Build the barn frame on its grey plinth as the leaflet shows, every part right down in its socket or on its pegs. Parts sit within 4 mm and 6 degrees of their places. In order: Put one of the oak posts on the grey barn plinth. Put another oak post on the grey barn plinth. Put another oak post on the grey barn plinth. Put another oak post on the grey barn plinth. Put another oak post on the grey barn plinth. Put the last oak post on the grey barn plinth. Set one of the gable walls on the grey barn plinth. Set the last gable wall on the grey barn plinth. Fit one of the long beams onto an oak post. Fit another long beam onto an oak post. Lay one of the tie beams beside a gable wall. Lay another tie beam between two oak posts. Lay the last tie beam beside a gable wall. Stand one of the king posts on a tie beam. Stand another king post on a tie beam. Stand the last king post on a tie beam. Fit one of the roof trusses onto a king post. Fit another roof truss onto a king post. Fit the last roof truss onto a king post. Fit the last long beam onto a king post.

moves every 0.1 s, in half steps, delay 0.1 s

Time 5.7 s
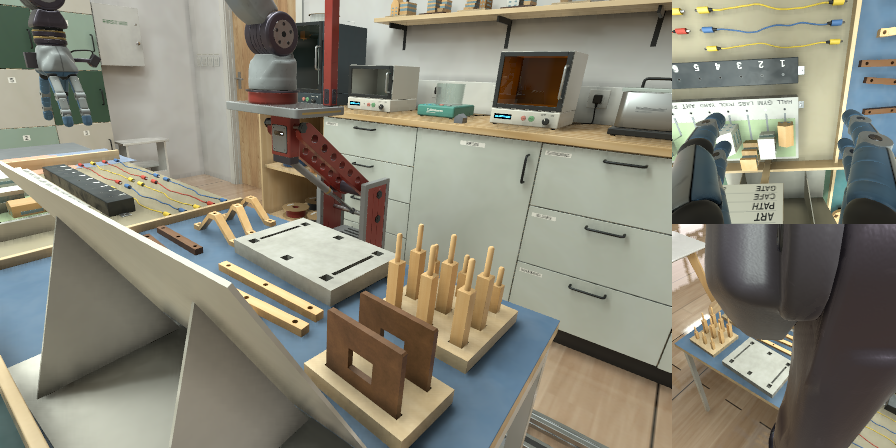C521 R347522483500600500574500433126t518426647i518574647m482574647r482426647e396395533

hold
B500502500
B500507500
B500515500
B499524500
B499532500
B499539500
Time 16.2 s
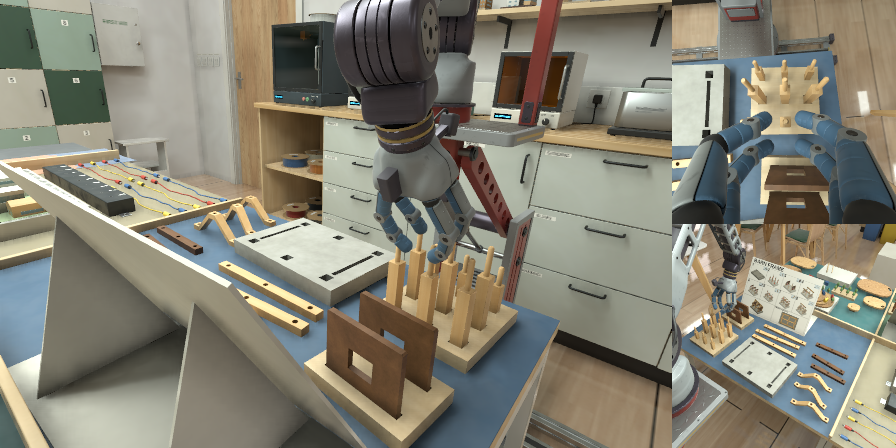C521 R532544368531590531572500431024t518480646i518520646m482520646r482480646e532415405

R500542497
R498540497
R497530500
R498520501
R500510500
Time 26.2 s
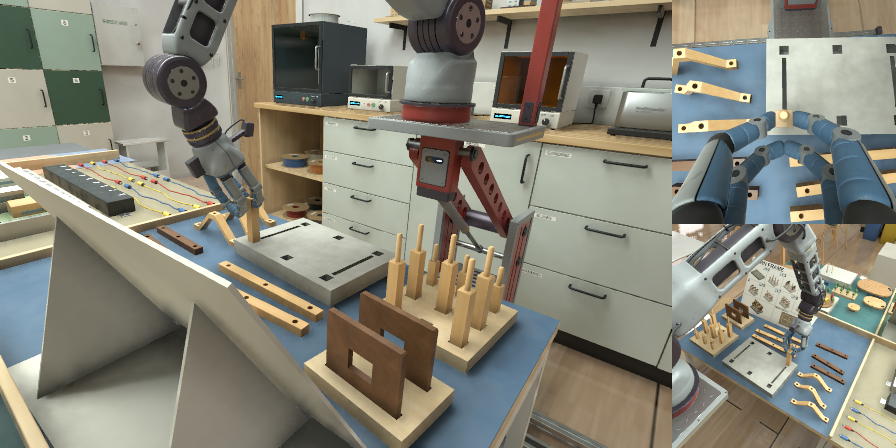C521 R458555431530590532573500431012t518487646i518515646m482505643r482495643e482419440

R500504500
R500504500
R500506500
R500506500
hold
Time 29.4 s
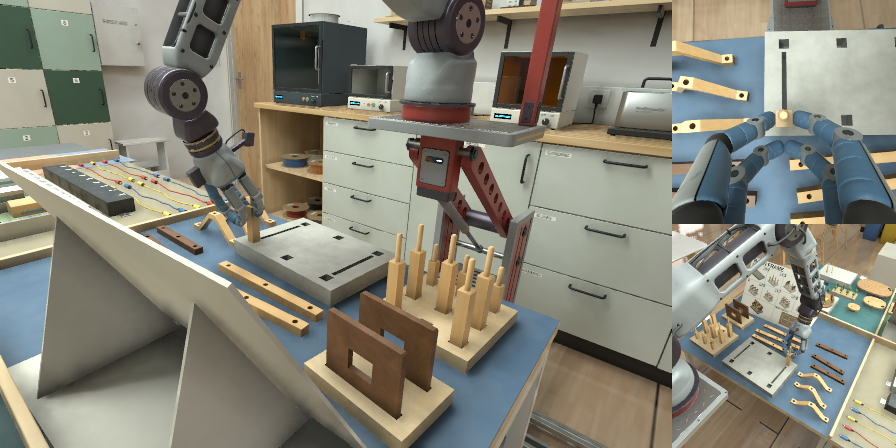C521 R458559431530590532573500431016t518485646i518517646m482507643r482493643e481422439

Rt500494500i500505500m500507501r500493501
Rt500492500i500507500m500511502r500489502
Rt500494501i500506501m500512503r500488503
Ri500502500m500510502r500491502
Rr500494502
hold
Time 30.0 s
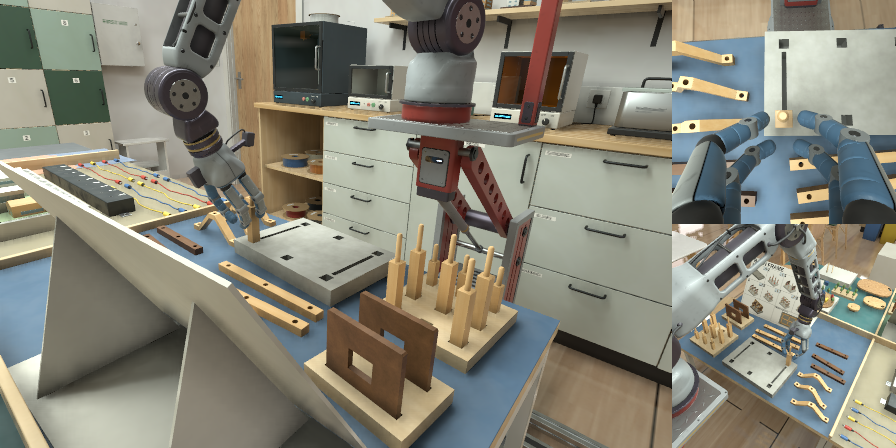C521 R458559431530590532573500431030t518477647i518523647m482519646r482481646e481422439

Rm500502501
Rr500499500
Rr500499500
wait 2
R500484503
R500462503
R504436499
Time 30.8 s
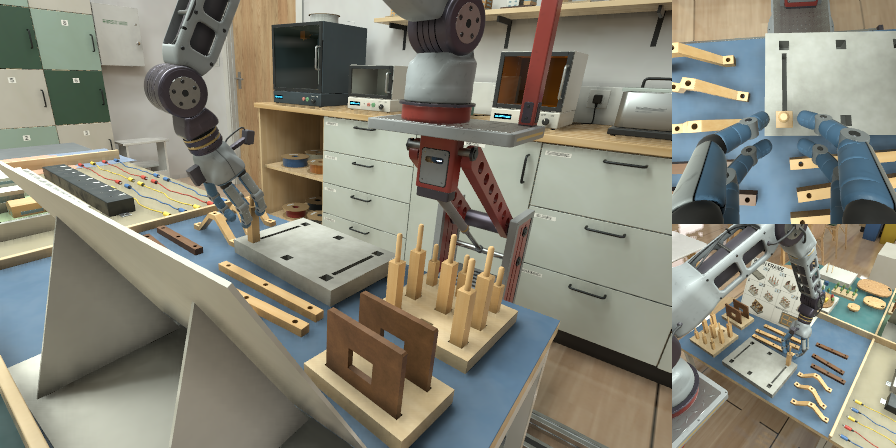C521 R458557431530590532573500431030t518477647i518523646m482523647r482477647e481422439

R511420491
R524416481500502500500
R535426470500504500500
R551450458502504499500
R562476446
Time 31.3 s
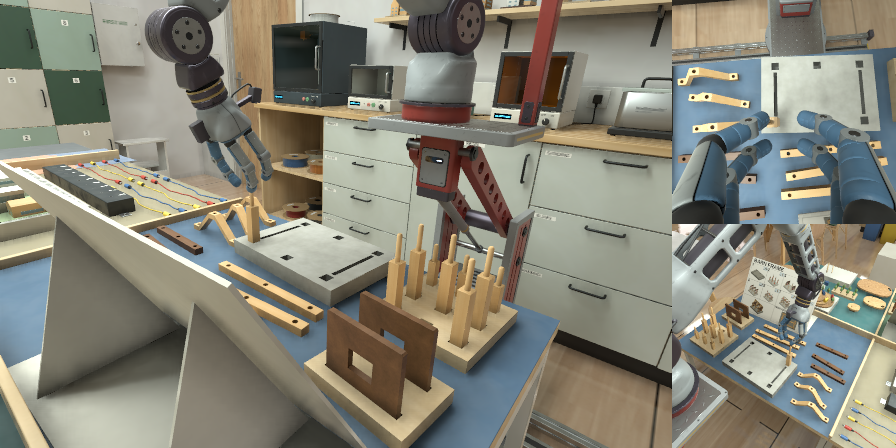C521 R464538427530590531572500430030t518477647i518523646m482523647r482477647e490407441

R570494440
R572498436
R572500436
R570504437
R572502436
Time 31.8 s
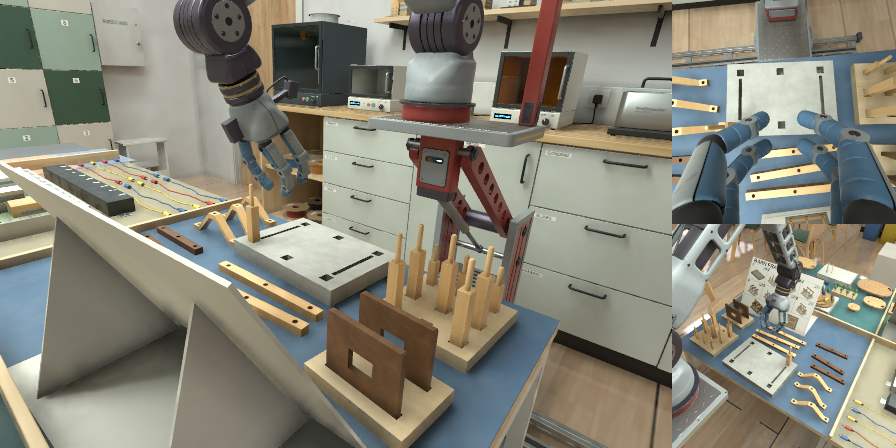C521 R482536411530590532571501430030t518477647i518523646m482523647r482477647e501404432

R575500433
R575498433
R573500437
R573500440
R570500440
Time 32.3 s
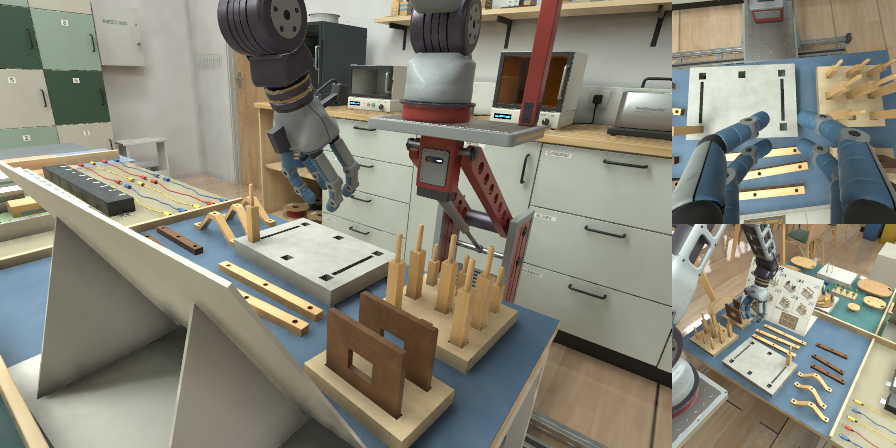C521 R501536394530590532571501430030t518477647i518523646m482523647r482477647e512404422

R571500439
R571500439
R565510446
R552530456
R535556473
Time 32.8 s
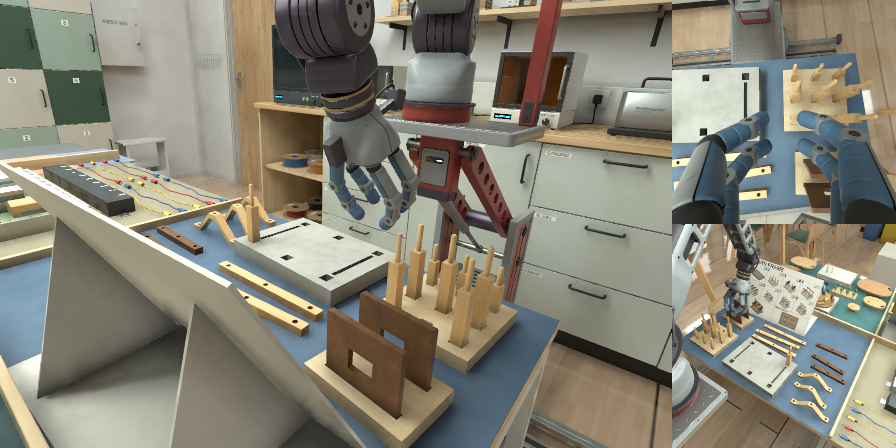C521 R518538380530590532571501430030t518477647i518523646m482523647r482477647e523407414

R517576486
R505574496
R500556500
R498530501
hold
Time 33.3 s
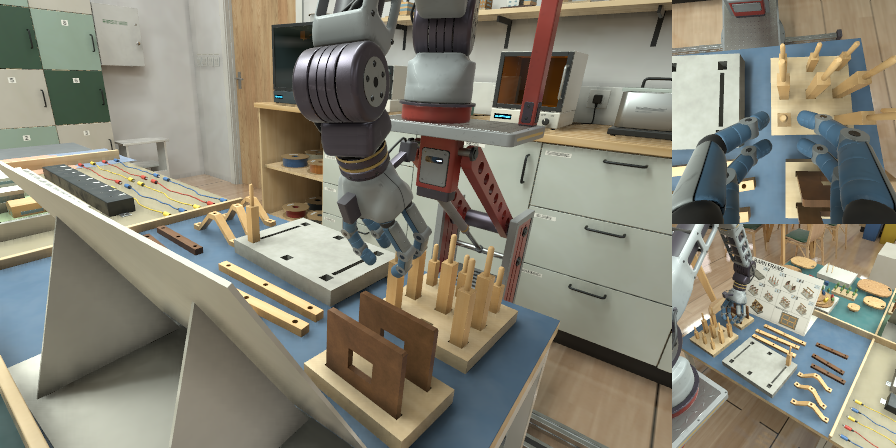C521 R522554377531590532571500430030t518477647i518523646m482523647r482477647e524418406

hold
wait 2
R500502500
R500506500
R499510498
R499512498
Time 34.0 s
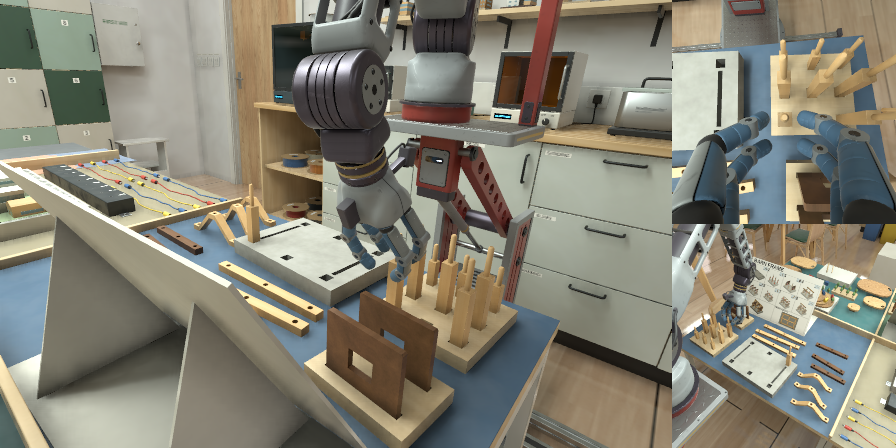C521 R522555377531590532571500430030t518477647i518523646m482523647r482477647e523420405

R499512498
R500512500
R500512500
R500512500
R500512500
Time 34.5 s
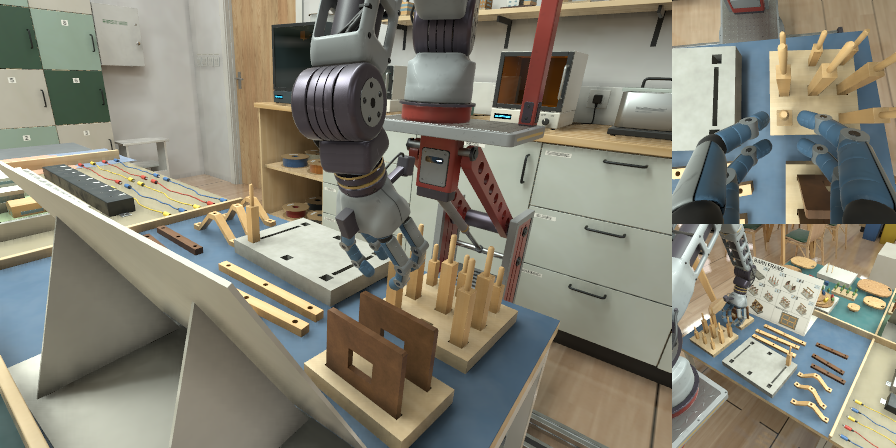C521 R522558377531590532571500430030t518477647i518523646m482523647r482477647e523422404

R500512500
R500510500
R500506500
hold
hold
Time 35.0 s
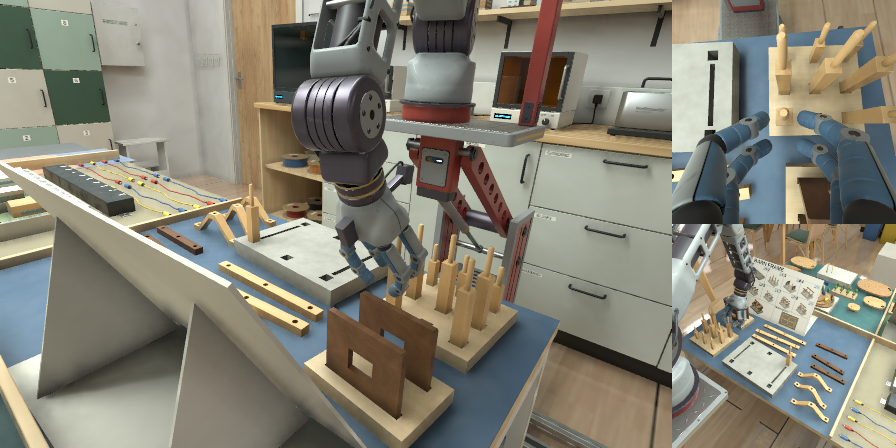C521 R522560377531590532571500430030t518477647i518523646m482523647r482477647e522424403

Rt500503500i500499500m500497500r500502500
Rt500506500i500495500m500494500r500506500
Rt500509500i500492500m500491500r500509500
Rt500506500i500490500m500494500r500505500
Rt500506500i500496500m500494500r500505500
Rt500502500i500499500m500498500r500501500
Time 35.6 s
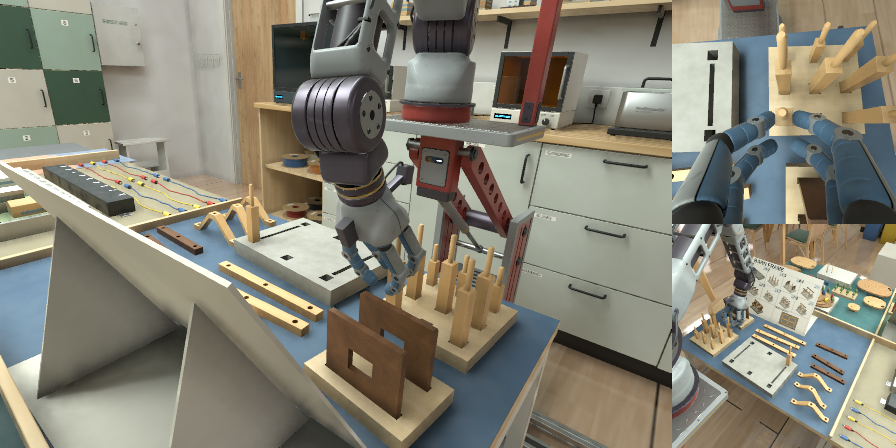C521 R522560377531590531571500430016t518484647i518516647m482515647r482484647e522424403

Rt500511495i500487494m500486494r500514494
Rt500517491i500475488m500476488r500524488
Rt500517491i500474487m500478488r500523488
Rt500516493i500476489m500486493r500515493
Rt500514494i500477490r500513494
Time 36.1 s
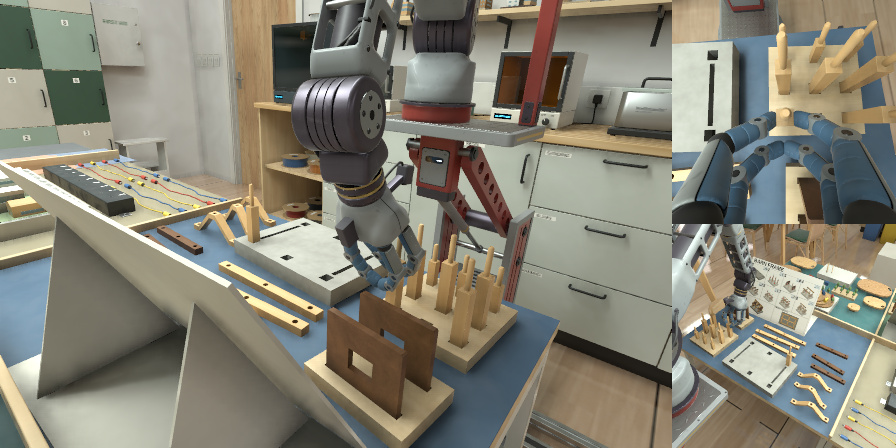C521 R522560377531590531571500430012t518487646i518516646m482505643r482494643e522424403

Ri500478490m500487494
Ri500478491m500488494
Rt500514494i500479491r500512494
R501496502t500513495i500480492m500489495r500511495
R501490502
R500484500i500481492m500490495r500510496
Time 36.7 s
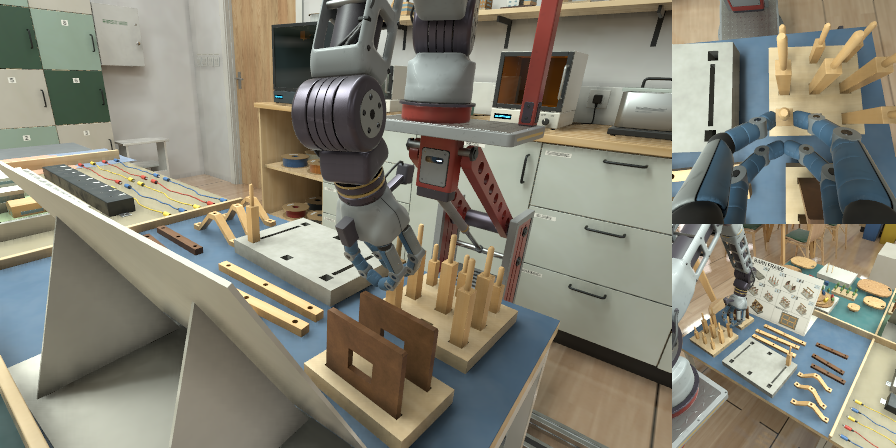C521 R522560377531590531571500430012t518487646i518515646m482505643r482494643e522424404

R500478500t500513495
R500464500t500512495i500483493m500491496r500509496
R500450503t500511496i500484494m500492497r500508497
R496440511t500510496i500485494m500494497r500507497
R490438526m500494497r500506497
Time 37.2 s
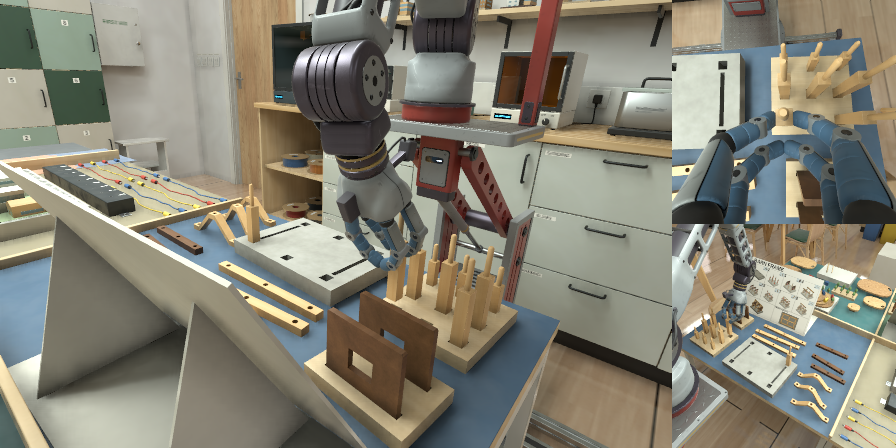C521 R522551377531590531571500430013t518487647i518515646m482506644r482494644e524418406

R478454550500498500500t500509496i500487495m500495498r500505498
R469476570r500504498
R465490581i500488495m500496498
R464496584500498500500t500508496
R464498584t500508497
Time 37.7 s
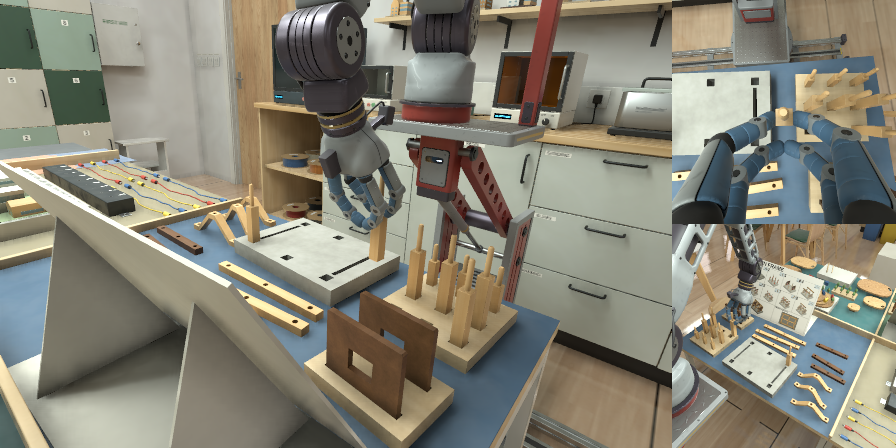C521 R515543393530590531572500430013t518487647i518516646m482506644r482494644e520406416

R463500585t500509497i500486495m500495498
R462502588t500511496i500484494m500493497r500507497
R464504590m500492496
R464502590
R462502588t500510496i500486494m500494497r500506497
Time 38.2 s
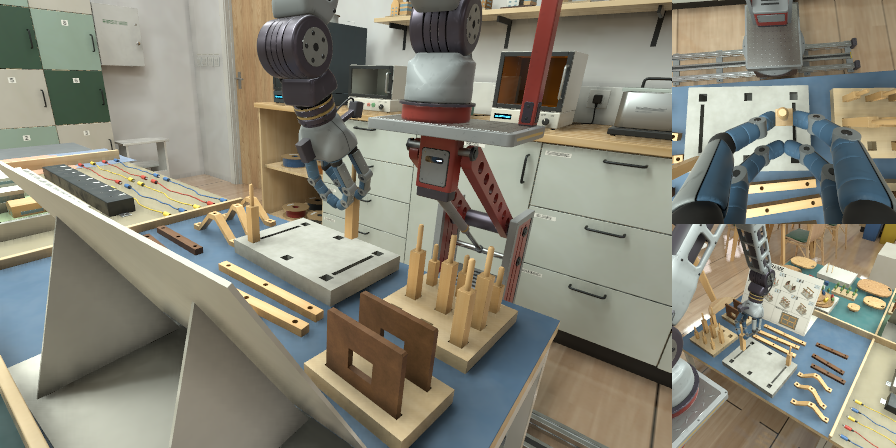C521 R505543415530590531572500431013t518487647i518515646m482506644r482494644e511401426

R460502588i500486495r500505498
R458502586t500509496i500487495m500495498
R457502585
R456504583r500504498
R452506581
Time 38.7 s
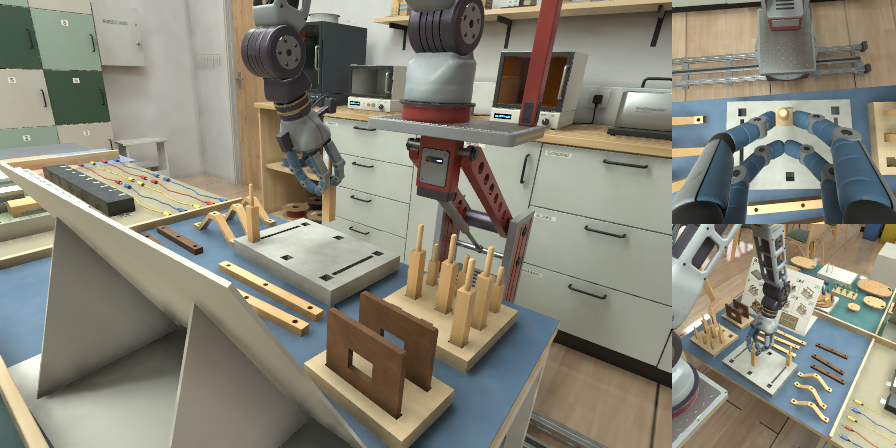C521 R495544438530590531572499431013t518486647i518515646m482506644r482494644e501398438

R449510578
R452518568i500486494r500506497
R460526557
R476532534
R491530515t500510496i500485494m500493497
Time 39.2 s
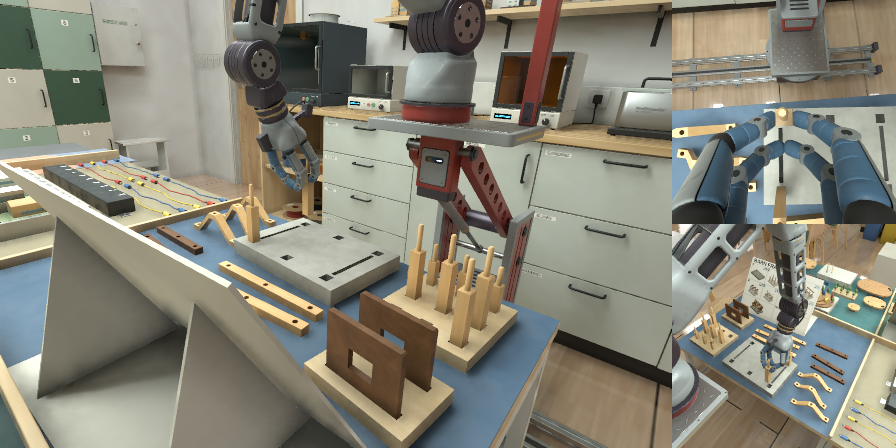C521 R483548456530590531572499431013t518486647i518515646m482506644r482494643e490401450

R498520501t500511496r500507497
hold
hold
hold
R499500498
R496502495503498500500t500510496i500486495m500494498r500505498
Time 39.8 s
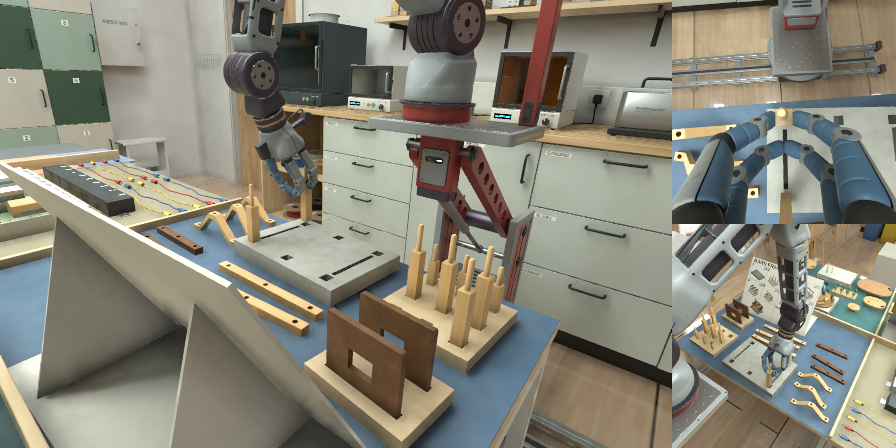C521 R483552456530590531572500431013t518486647i518515646m482506644r482494643e487404450

R496502495504496502500i500487495m500495498
R499504498t500509496
R501504502500500500500r500505498
R500506500
R500504500
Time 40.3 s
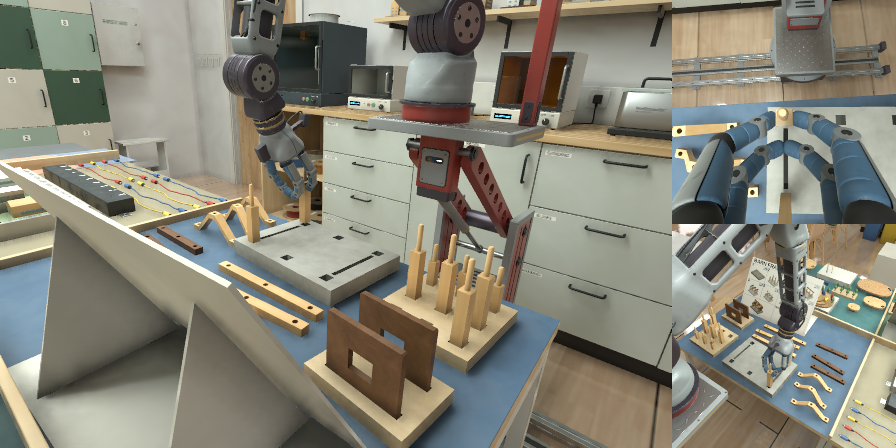C521 R482553456529590533573501432013t518486647i518515646m482506644r482494644e487405448

R500504500
R500504500
R500506500
R500506500
R502506499
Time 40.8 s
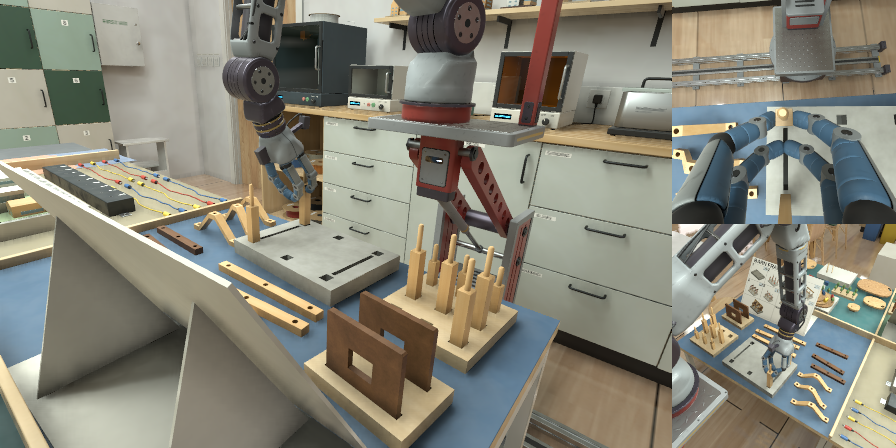C521 R482554456529590533573501432013t518486647i518515646m482506644r482494644e486406448

R503504500
R501504502
R500504503
R498506501
hold
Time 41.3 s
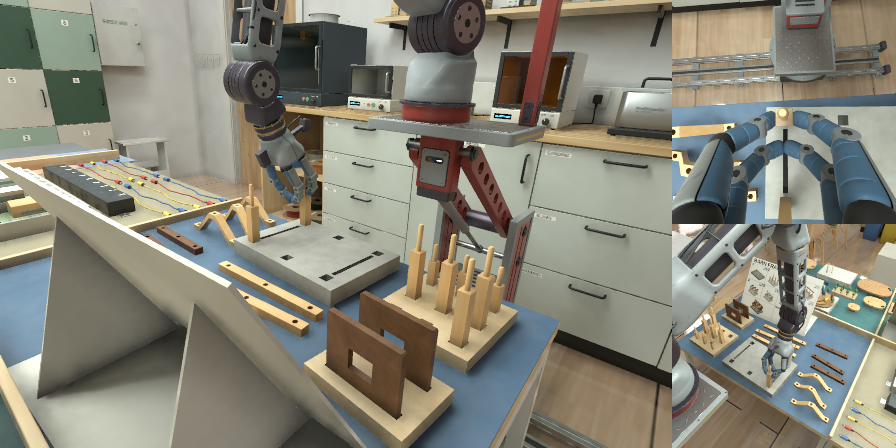C521 R482555456529590533573501432013t518486647i518515646m482506644r482494644e485408448

R499504498
R499504498
R499506498
R500504500
R500504500
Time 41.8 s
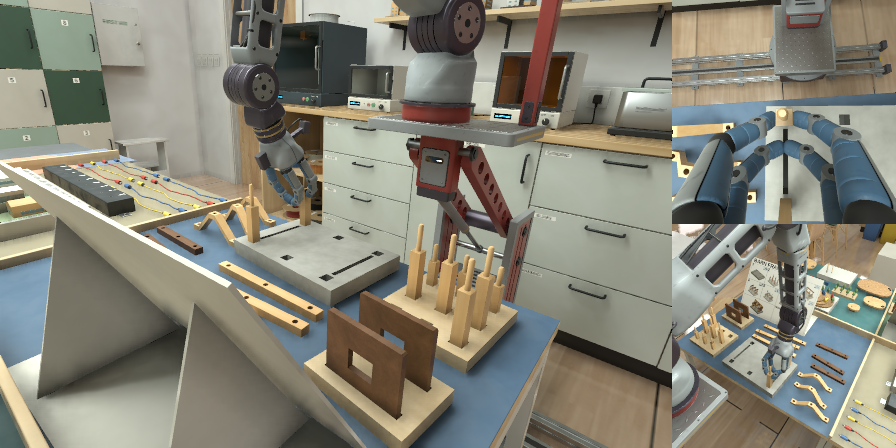C521 R482556456529590533573501432013t518486647i518515646m482506644r482494644e485409447

R501504502
R500506500
R500506500
hold
R498504501
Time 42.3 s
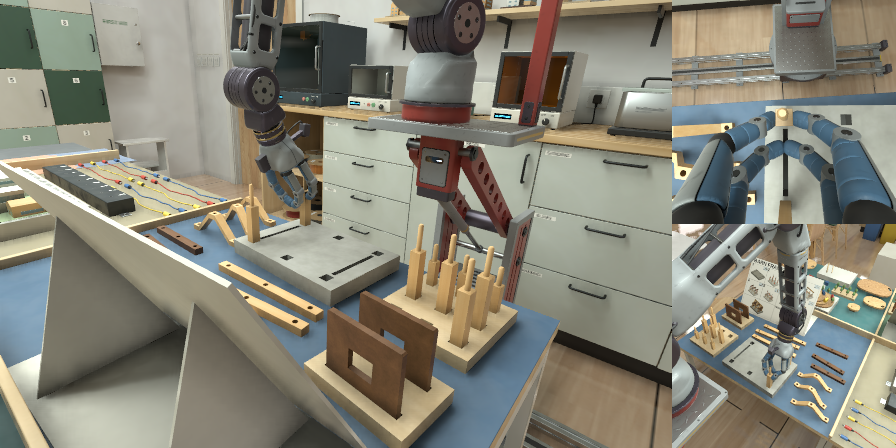C521 R482558456529590533573501432013t518486647i518515646m482506644r482494644e484410447

R498504501
R500506500
R502504499
R502506499
hold
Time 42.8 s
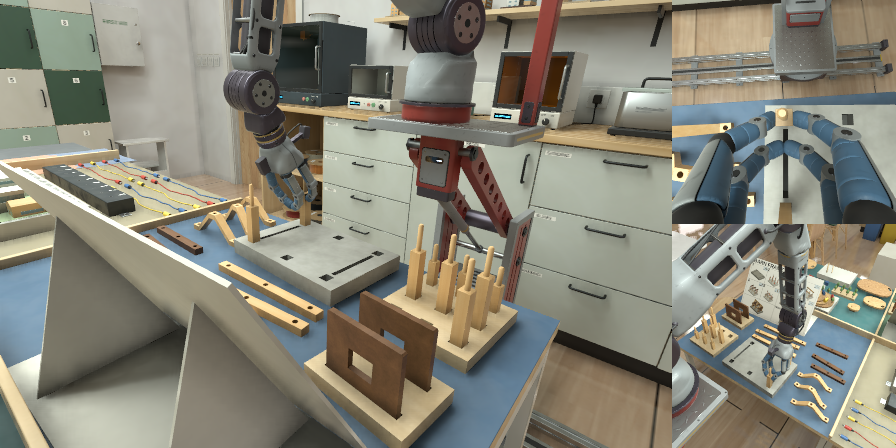C521 R482559456529590533573501432013t518486647i518515646m482506644r482494644e484411447

R500504500
R500506500
R500508500
R500500500t500510496i500485495m500493497r500507497
hold
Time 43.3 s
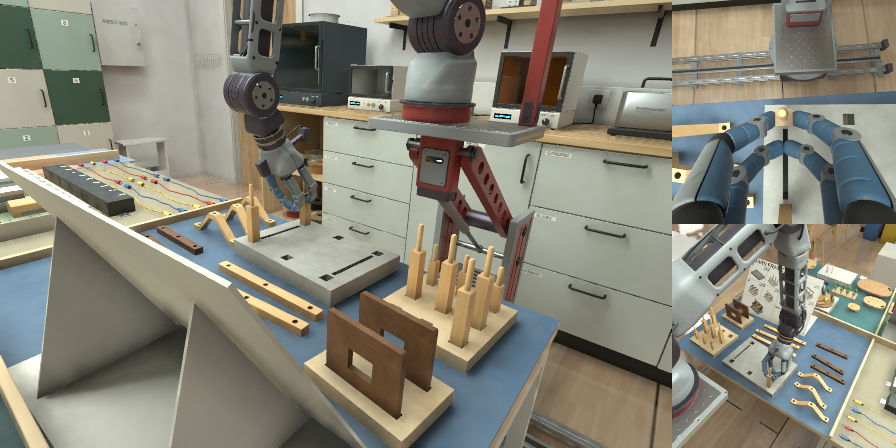C521 R482560456529590533573501432012t519487646i518515646m482506644r482494644e483412446

Rt500510496
R500500500
Rt500510496
hold
Rt500506498i500492497m500495498r500504498
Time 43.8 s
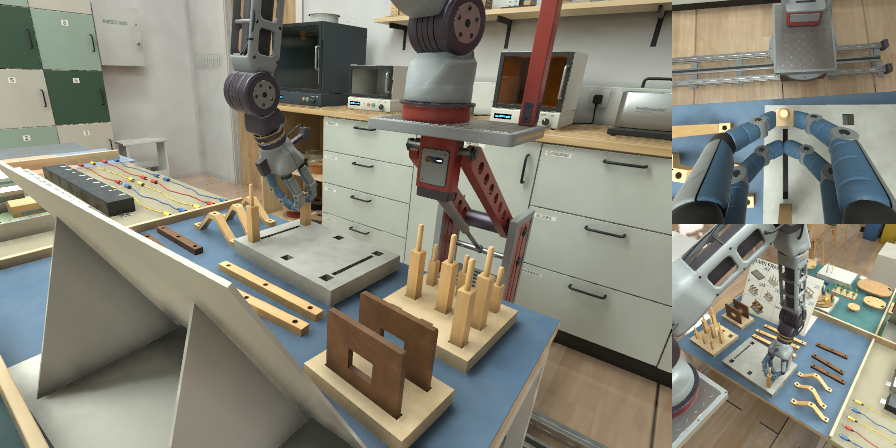C521 R482559456529590533573501432009t519488646i518513646m482506644r482494644e483411447

Rt500501499i500498499m500499499r500501499
Rt500499500i500501500m500501500r500499500
Rt500499500
Rt500499500m500501500r500499500
Rt500499500i500501500m500501500r500499500
Rt500496500i500503500m500504500r500496500
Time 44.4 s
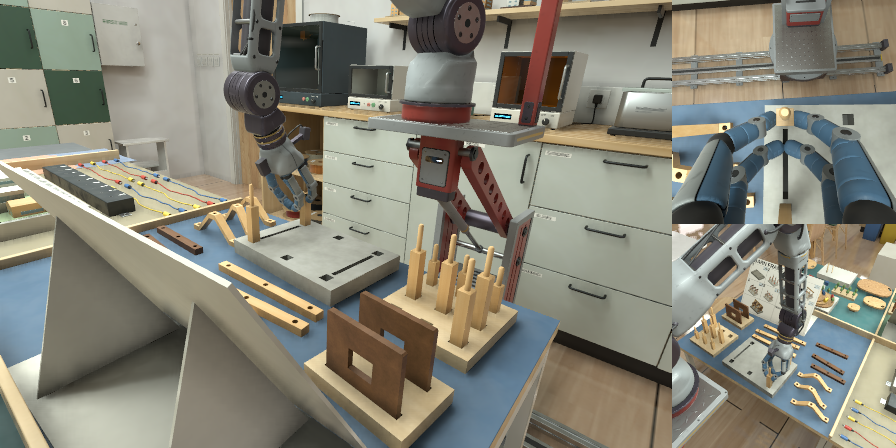C521 R482559456529590533573501432013t519486646i518515646m482507644r482492644e483411447

Rt500493500i500508500m500511501r500490501
Rt500492500i500508500m500513502r500488502
Rt500495500i500506500m500511502r500489502
Rm500507501
Rm500504501r500496501
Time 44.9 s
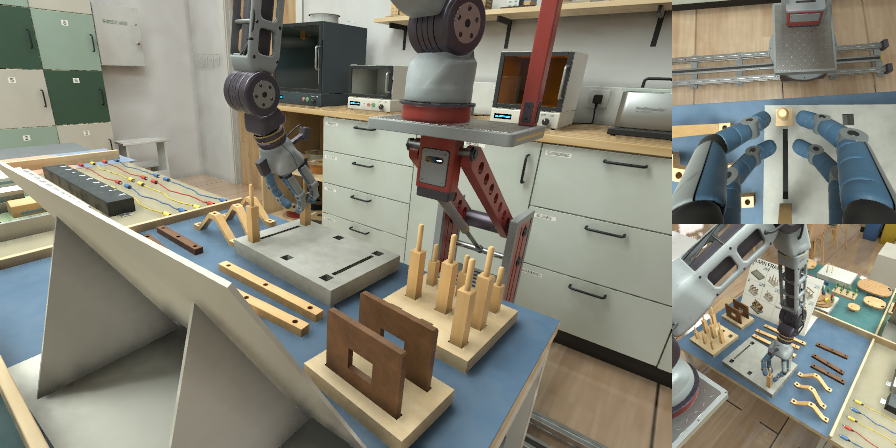C521 R482559456529590533573501432028t519478647i518522646m482519646r482481645e483411447

hold
hold
R500476500
R499450498
R499424498
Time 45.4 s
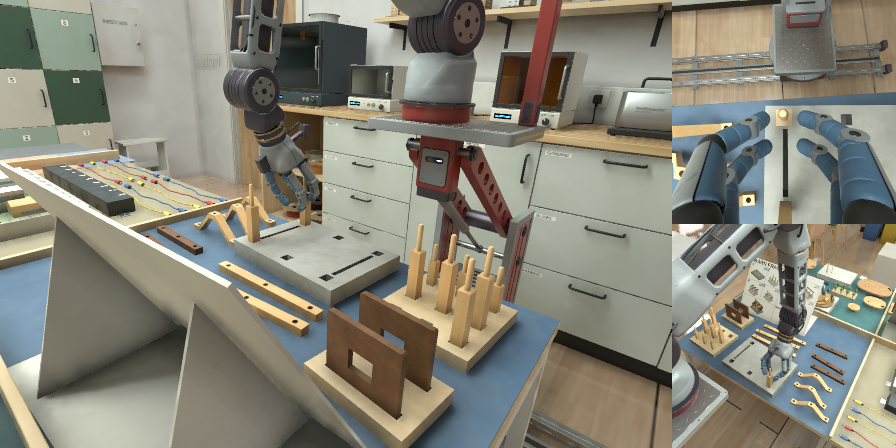C521 R482556456529590533573501432030t519477647i518523646m482523647r482478646e484410447

R500414497
R507412492
R511424479
R525450460
R537474440
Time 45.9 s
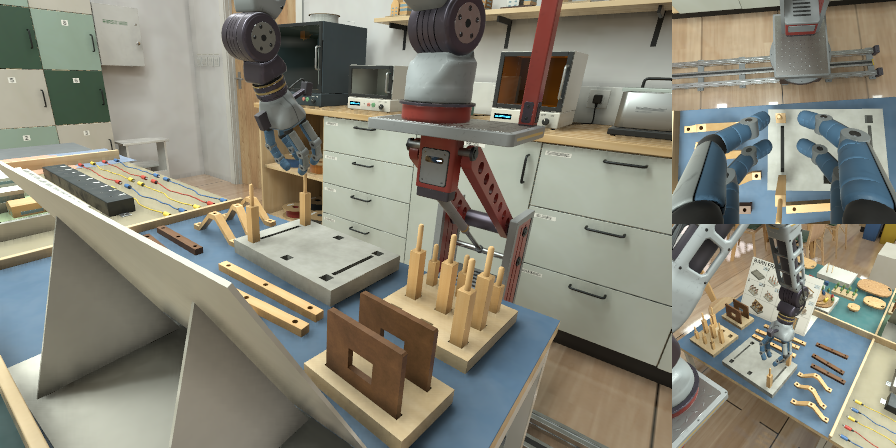C521 R484536453529590533573502432030t519477647i518523646m482523647r482478646e496394452

R544492427
R547498420
R547502417499502498500
R548500416
R550498415
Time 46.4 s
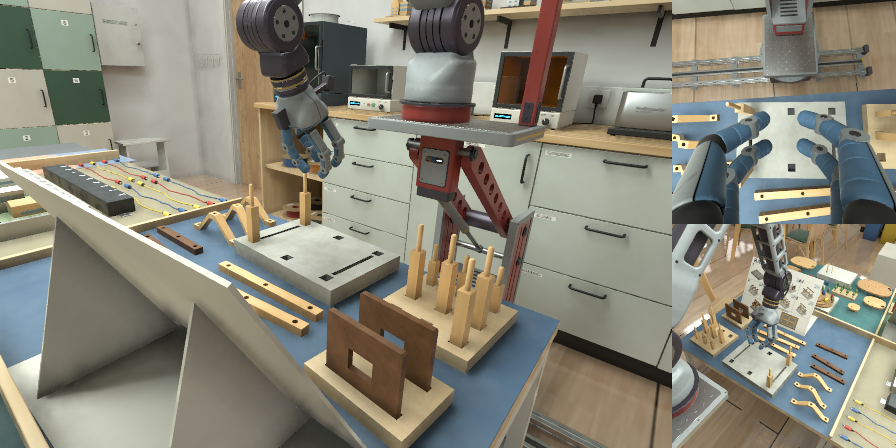C521 R495534433529590533573502432030t519477647i518523646m482523647r482478646e506392442

R553498418
R551500419
R551500419499502498500
R550500418
R548500419
